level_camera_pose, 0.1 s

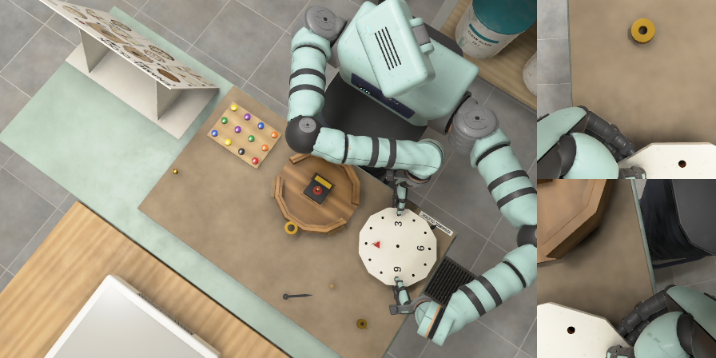R 359 1246 230, -7 55 -83, 4 84 54, 6, tips 13 31 104, 18 50 105, 3 50 105. L 342 1245 43, -16 54 82, -11 -84 53, 5, tips 13 -32 104, 18 -49 105, 4 -50 106. Base. Camera 1289, 1 97 24, 100 -1 0
R590811308493555417504584554006t500500500i500500500m500500500 L586811261484554582489416553005t500500500i500500500m500500500 B500500500

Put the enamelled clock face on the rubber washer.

R590805308493555416504584554000t501507498i499495499m500497499 L585805261484554582490416553006t500502500i500501499m501501500
